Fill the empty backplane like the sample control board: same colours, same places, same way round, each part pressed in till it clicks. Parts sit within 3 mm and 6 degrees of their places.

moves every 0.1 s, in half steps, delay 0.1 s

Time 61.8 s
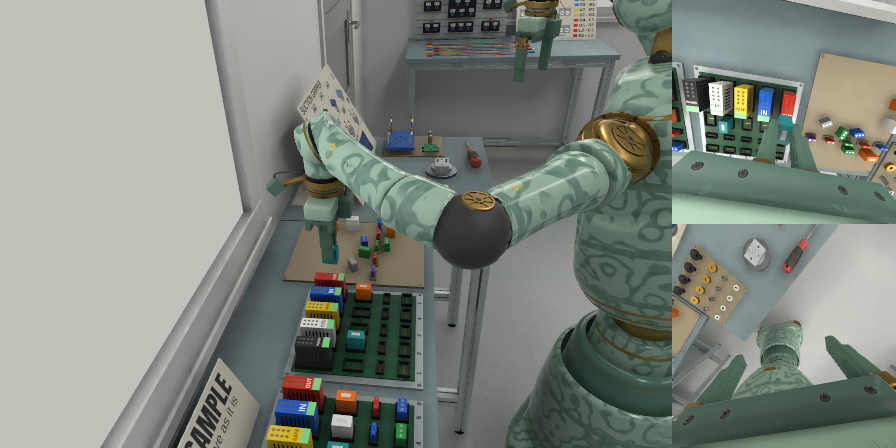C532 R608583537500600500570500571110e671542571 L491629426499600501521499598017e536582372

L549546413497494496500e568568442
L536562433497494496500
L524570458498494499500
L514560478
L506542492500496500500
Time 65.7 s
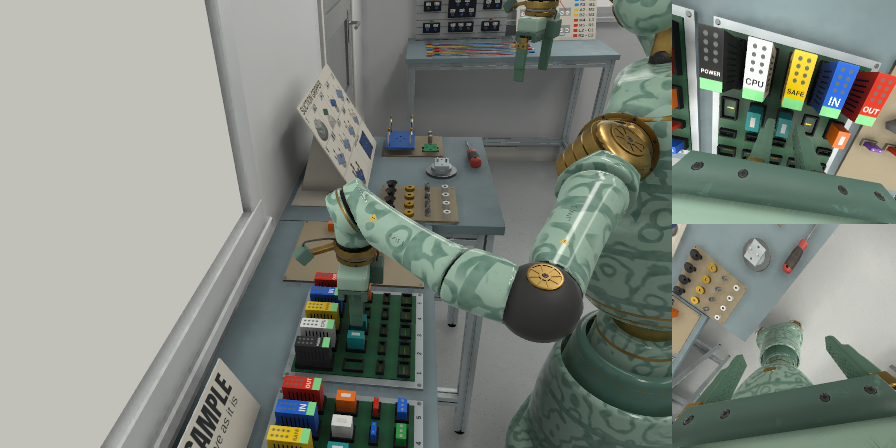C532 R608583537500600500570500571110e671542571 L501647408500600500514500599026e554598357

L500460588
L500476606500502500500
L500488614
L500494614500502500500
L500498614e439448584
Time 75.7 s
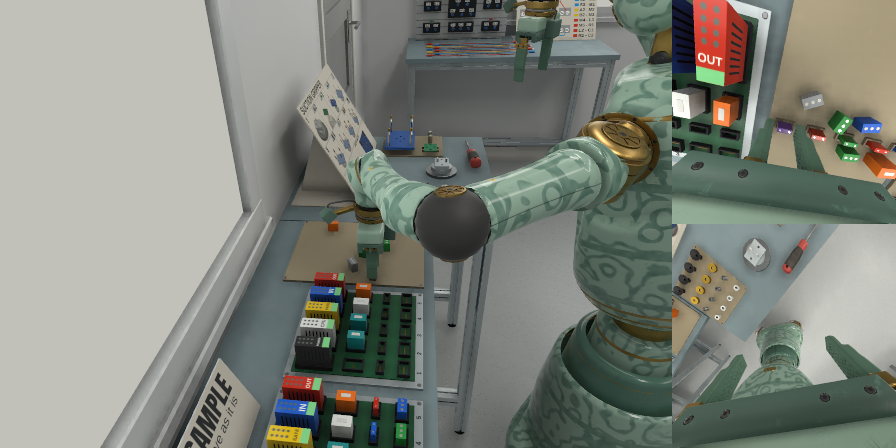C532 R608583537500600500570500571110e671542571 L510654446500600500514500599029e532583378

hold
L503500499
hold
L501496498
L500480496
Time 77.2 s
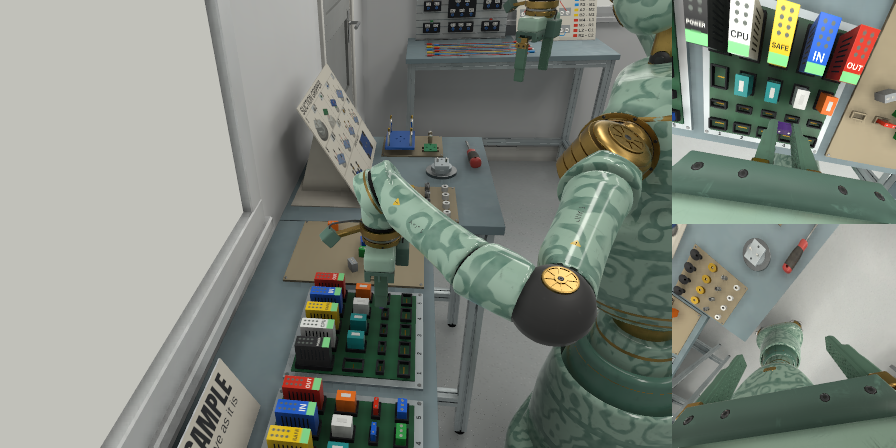C532 R608583537500600500570500571110e671542571 L512644411500600501514499599019e556597355

L502530479
L502518492
L502506496
hold
hold
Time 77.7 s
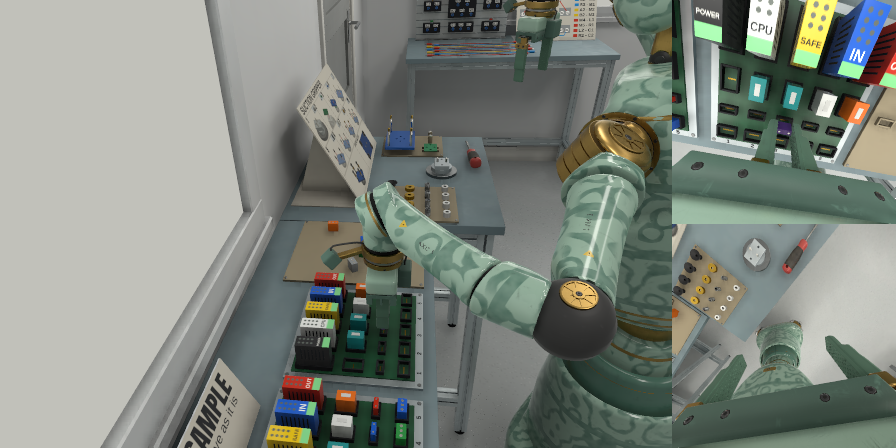C532 R608583537500600500570500571110e671542571 L512649406500600500514500599019e562601353

hold
L500506500
L501512498
L501512498500506500500
L500510500500510500500
L501508498498496499500e499506502
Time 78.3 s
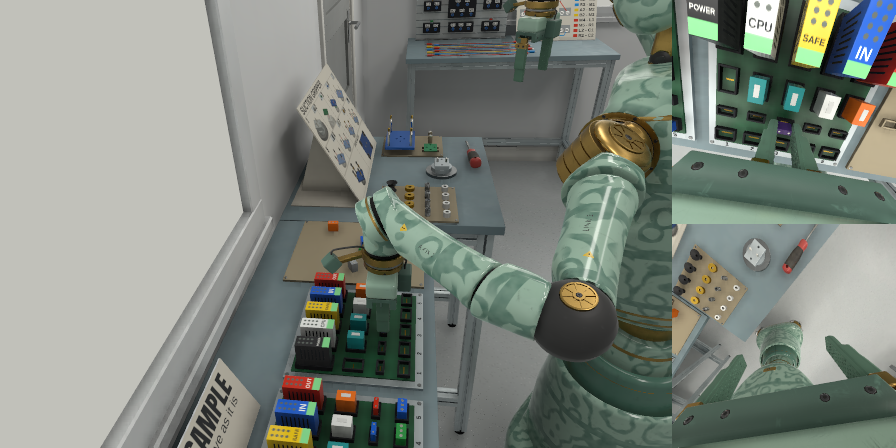C532 R608583537500600500570500571110e671542571 L512651406500600500516500599019e562601353

L501506498500482500500
L501506498500490500500
L501508498500504500500
L501516498500506500500
L501522498
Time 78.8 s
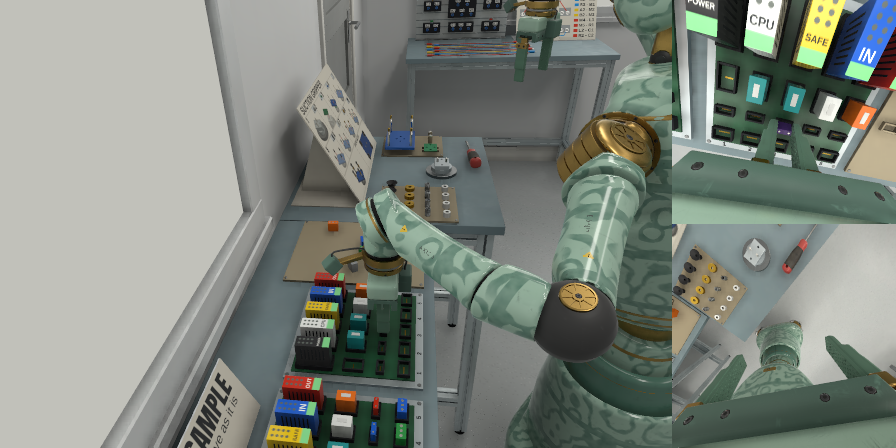C532 R609583537500600500570500571110e671542571 L512652406500600500513500599019e562602353

L501520498
hold
L501514498499500497500
hold
hold
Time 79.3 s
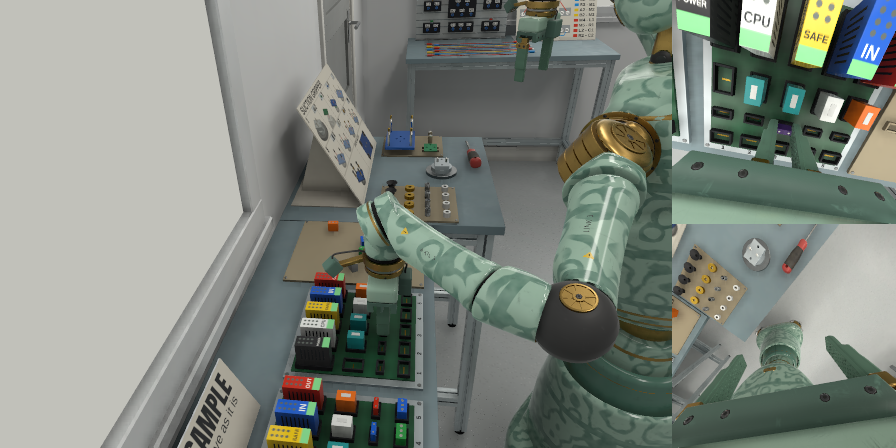C532 R609583537500600500570500571110e671542571 L512653406499600500514500599019e562602353

L501504498
L500498500500500500500
L500496500
hold
hold
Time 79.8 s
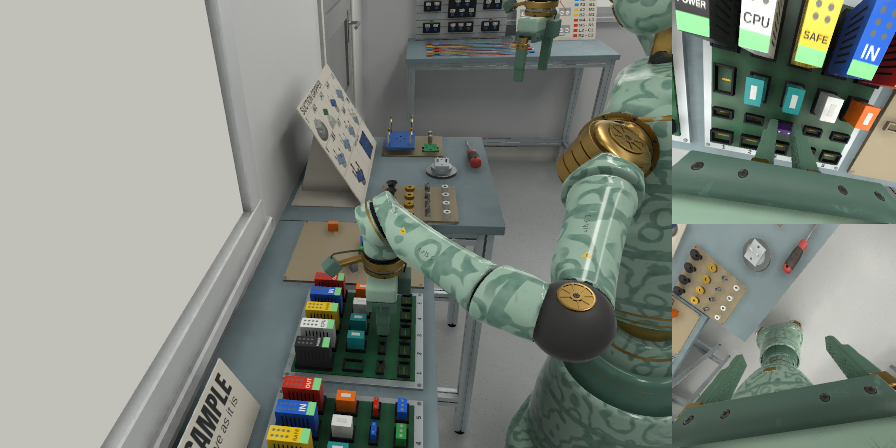C532 R608583537500600500570500571110e671542571 L512653406500600500514500599019e562601353

hold
L500496500500500500510
L500496500500500500508
hold
hold
L502490501
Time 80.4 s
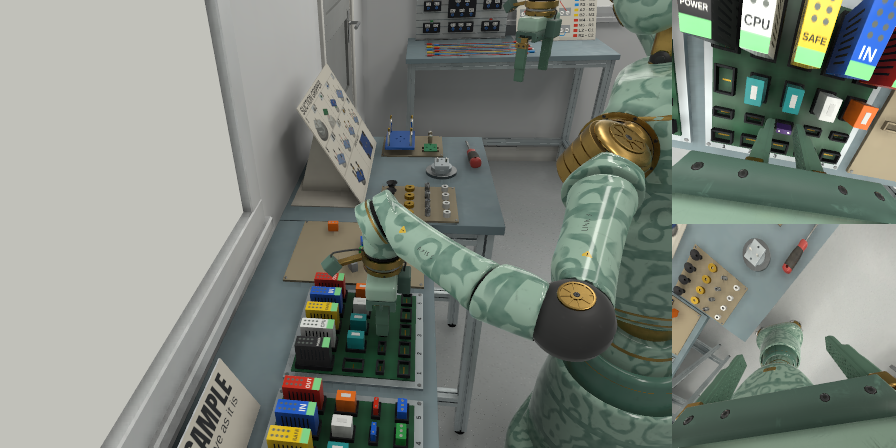C532 R608583537500600500570500571110e671542571 L512653406500600500514500599027e562601353

L503468504e495494502
L503460529500498500500e478486509
L507470569e450470524
L510484599500498500506e428456540
L512492612500496500500e421454554
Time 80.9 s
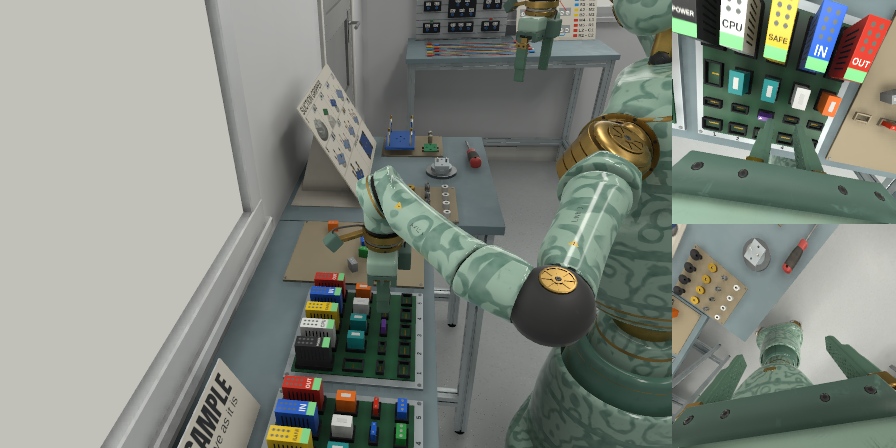C532 R608583537500600500570500571110e671542571 L513646416500600500513500599029e556597355

L514496617501496498500
L512496616502496501500
L512500616502496501500
L513500619503496499500
L513502610503496499500
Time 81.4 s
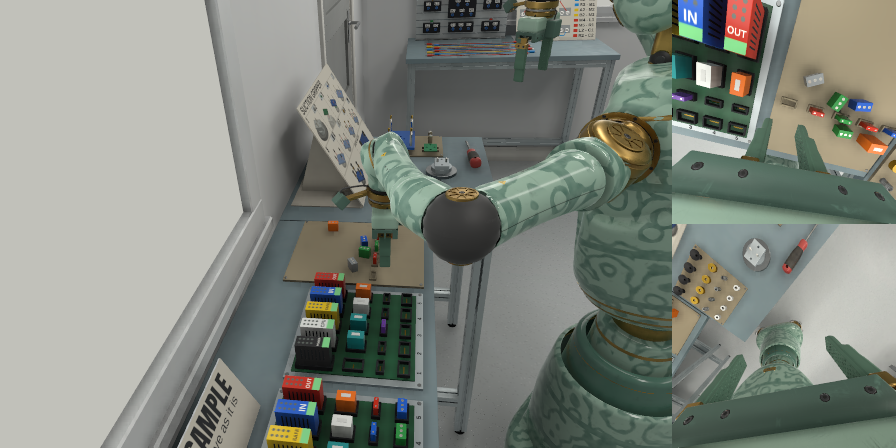C532 R608583537500600500570500571110e671542571 L517645448500600499509501600033e534582375

L511504598503496499500
L507504578502496501500
L507508557502496501500
L503508533
L501502512
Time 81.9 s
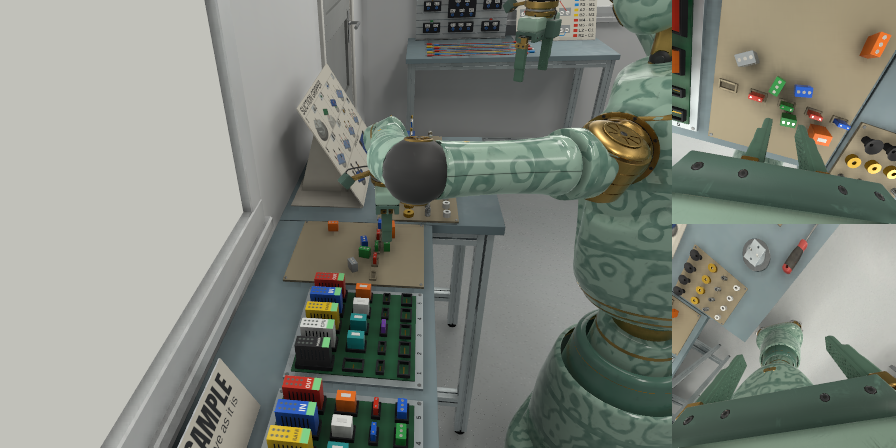C532 R608583537500600500570500571110e671542571 L519647470500600499505501600033e523574399

hold
hold
hold
hold
L500514500
L500528500
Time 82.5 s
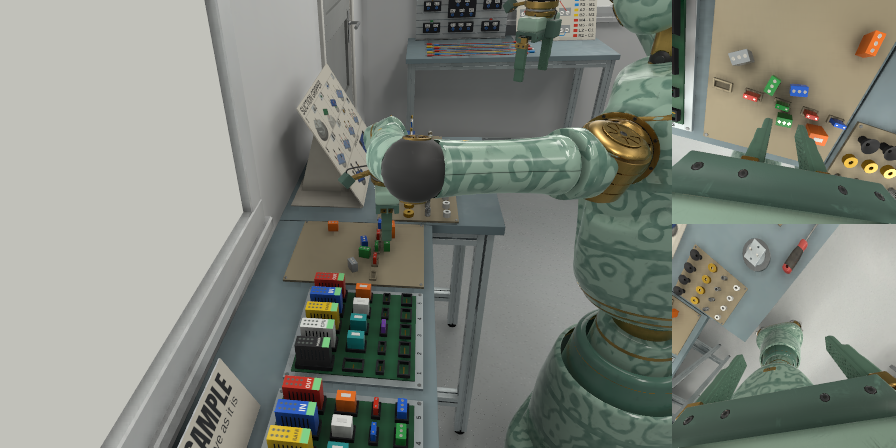C532 R608583537500600500570500571110e671542571 L519647470500600499505501600033e523574400

L500530500
L503524499
L503514499
L500506500502502501467
hold
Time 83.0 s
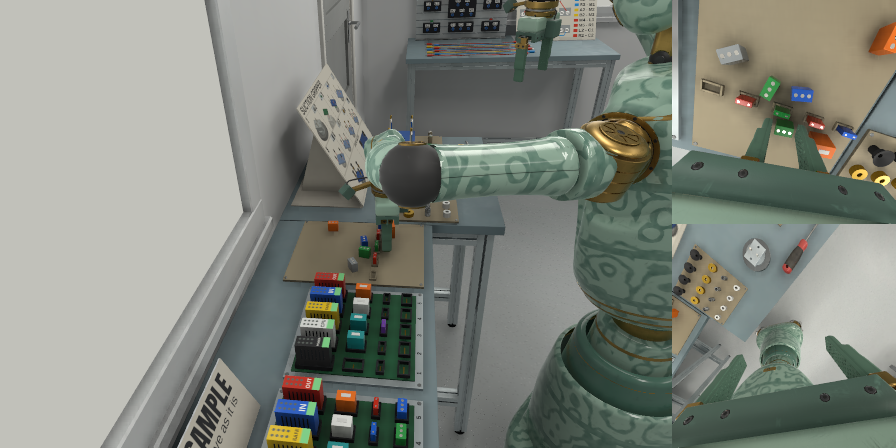C532 R608583537500600500570500571110e671542571 L519654470500600499505501600033e522577401

L501500498500500500500
hold
L501496498
L501478498
L501458489
L503456454500502500500
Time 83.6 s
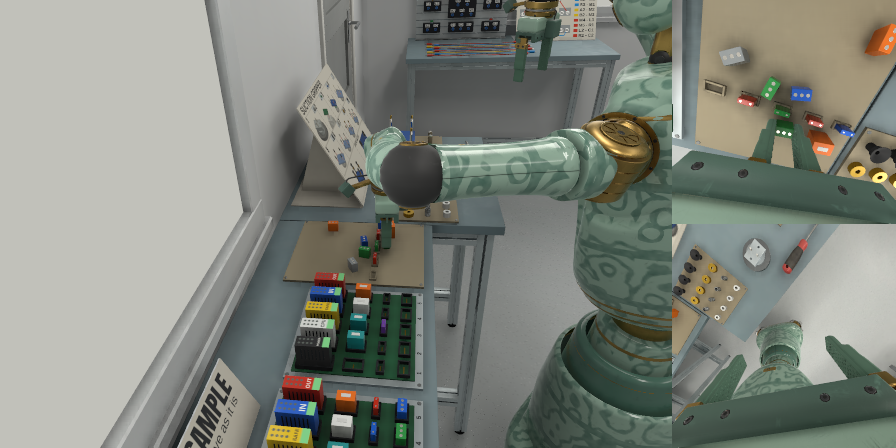C532 R608583537500600500570500571110e671542571 L519651470500600500506500600023e522576401

L503466416
L502480391500502500500
L501490384498504499500
L503496380
L503498380498502499500
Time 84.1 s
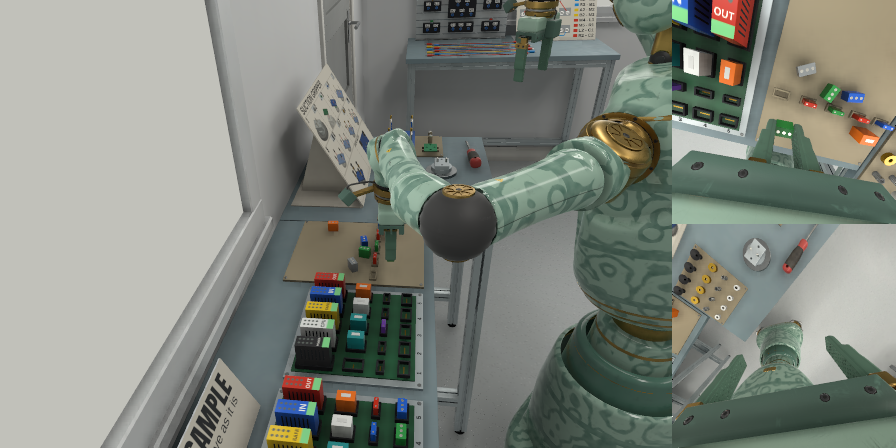C532 R608583537500600500570500571110e671542571 L519644445500600501509499600023e533582376

L504500378498504499500e592570417
L502502377
L503504380497502501500
L503506380496502500500e595548454
L504510392496504500500e583542469
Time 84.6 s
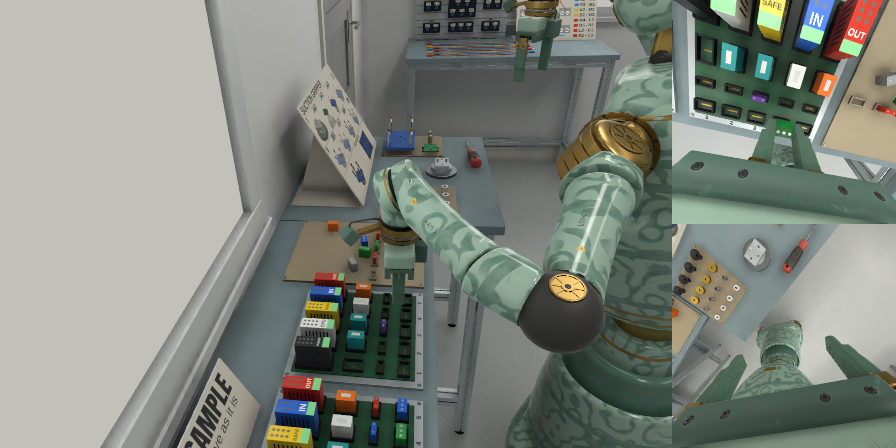C532 R608583537500600500570500571110e671542571 L520645413500600501511499599023e559599354

L502516409e565534482
L501520436498502499500
L500520460498502499500
L501514480
hold
